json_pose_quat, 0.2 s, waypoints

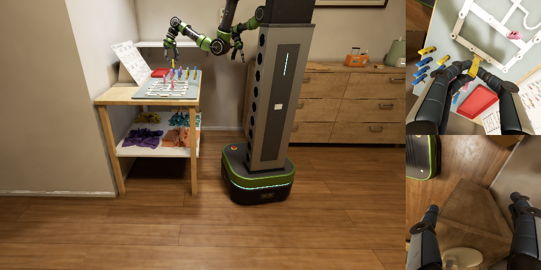R 618 0 867, 2 -6 -100, 94 35 0, 126, tips 0 -75 146, 12 74 147, -12 74 147. L 325 577 919, 3 -11 -99, -27 96 -11, 0, tips 0 11 145, 12 -10 148, -12 -2 144. Base. Camera -1268 636 1188, 87 -15 -48, -17 -99 0
{"right": {"position": [0.618, 0.000, 0.867], "rotation": [0.026, 0.570, 0.821, -0.020], "gripper": 0.126, "thumb": [0.000, -0.075, 0.146], "index": [0.012, 0.074, 0.147], "middle": [-0.012, 0.074, 0.147]}, "left": {"position": [0.325, 0.577, 0.919], "rotation": [0.006, -0.138, 0.989, -0.056], "gripper": 0.000, "thumb": [0.000, 0.011, 0.145], "index": [0.012, -0.010, 0.148], "middle": [-0.012, -0.002, 0.144]}, "base": [0.000, 0.000, 0.000]}

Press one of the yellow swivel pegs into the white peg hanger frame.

{"left": {"position": [0.258, 0.576, 0.914], "rotation": [0.002, -0.152, 0.987, -0.059], "thumb": [0.000, -0.001, 0.140], "index": [0.012, 0.008, 0.140], "middle": [-0.012, 0.003, 0.143]}}
